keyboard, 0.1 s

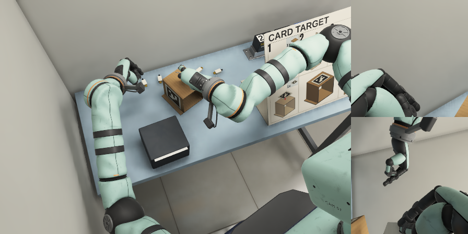R 10 696 528, -20 71 68, -77 -54 34, 0, tips 11 37 103, 17 40 105, 3 40 104. L -121 723 560, 47 80 36, 27 26 -93, 0, tips 18 -37 67, 15 -40 105, 5 -37 63. Base. Camera 872, -2 87 49, 100 2 0

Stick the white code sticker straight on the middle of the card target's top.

R> a1 f2 w1 i1 q3 l2 L> d4 f1 s1 i1 e2 l1
